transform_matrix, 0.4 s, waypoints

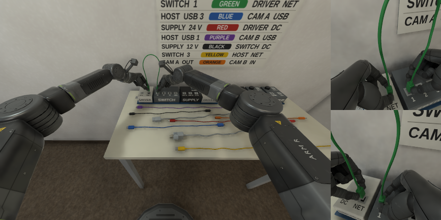R 743 45 85, 0 58 -82, 100 0 0, 3, tips 16 34 124, 16 58 126, 7 45 63, -10 43 56, -22 42 51. L 744 112 94, 1 -57 -82, -100 0 -2, 4, tips 15 -32 124, 16 -58 126, 7 -45 65, -10 -42 58, -22 -41 53. Base. Head 0 35. Camera 165 1 468, 71 0 -70, 0 -100 0
right matrix: -0.001 1.000 -0.003 0.743 0.816 0.002 0.577 0.045 0.577 -0.002 -0.816 0.085; gripper: 0.003; thumb: 0.016 0.034 0.124; index: 0.016 0.058 0.126; middle: 0.007 0.045 0.063; ring: -0.010 0.043 0.056; little: -0.022 0.042 0.051
left matrix: -0.010 -1.000 0.011 0.744 -0.824 0.002 -0.567 0.112 0.567 -0.015 -0.824 0.094; gripper: 0.004; thumb: 0.015 -0.032 0.124; index: 0.016 -0.058 0.126; middle: 0.007 -0.045 0.065; ring: -0.010 -0.042 0.058; little: -0.022 -0.041 0.053
base: 0.000 0.000 0.000
head: 0.002 0.611

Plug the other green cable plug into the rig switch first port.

right matrix: 0.000 1.000 -0.005 0.742 0.817 0.003 0.576 0.045 0.576 -0.004 -0.817 0.083; gripper: 0.000; thumb: 0.016 0.045 0.121; index: 0.018 0.047 0.121; ring: -0.010 0.043 0.057; little: -0.022 0.042 0.052
left matrix: 0.052 -0.997 0.055 0.742 -0.837 -0.073 -0.542 0.111 0.544 -0.018 -0.839 0.092; gripper: 0.000; thumb: 0.015 -0.037 0.123; index: 0.016 -0.053 0.124; ring: -0.010 -0.043 0.058; little: -0.021 -0.041 0.052
